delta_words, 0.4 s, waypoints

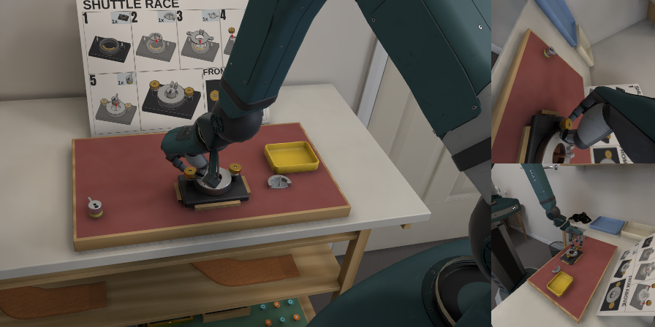R -48 611 748, 17 92 35, -90 0 44, 10, tips 16 29 124, 15 63 125, 7 45 63. Base. Camera 689, 6 62 79, 100 -9 0

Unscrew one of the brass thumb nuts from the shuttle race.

R up 1 tipaway 0 close 10t499515496i503484495m500500499 B500500500
